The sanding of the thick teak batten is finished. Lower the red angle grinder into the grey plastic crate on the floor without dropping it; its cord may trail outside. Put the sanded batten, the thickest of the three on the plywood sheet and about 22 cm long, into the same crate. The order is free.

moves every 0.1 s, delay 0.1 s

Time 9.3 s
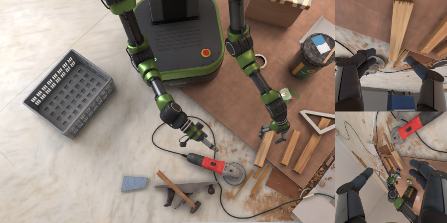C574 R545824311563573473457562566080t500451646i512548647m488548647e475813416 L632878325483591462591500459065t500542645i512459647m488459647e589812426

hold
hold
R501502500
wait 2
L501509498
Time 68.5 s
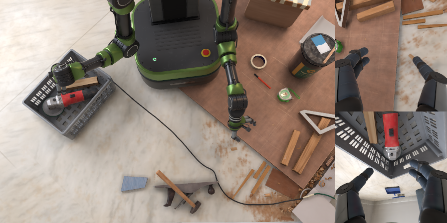C574 R362844390465593490535503406080t500451645i512548647m488548646e454819434 L599867334555581478435524428098t500558645i512443647m488443647e574819445

L504475500497504501500
L502487499
L501495498
hold
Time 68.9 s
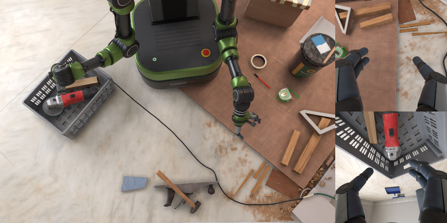C574 R362844390465593490535503406080t500451645i512548647m488548646e454819434 L601856334553580471432520430098t500558645i512443647m488443647e574820448

hold
hold
hold
hold
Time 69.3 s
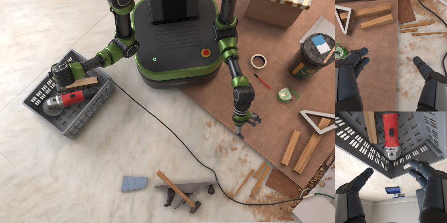C574 R362844390465593490535503406080t500451645i512548647m488548646e454819434 L601855334553580472432520429098t500558645i512443647m488443647e574820448

hold
L500503498
hold
hold
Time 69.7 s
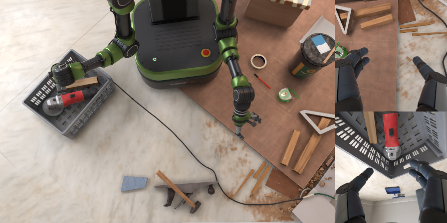C574 R362844390465593490535503406080t500451645i512548647m488548646e454819434 L601855334553580472432520429098t500558645i512443647m488443647e574820447

hold
hold
hold
hold
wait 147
done
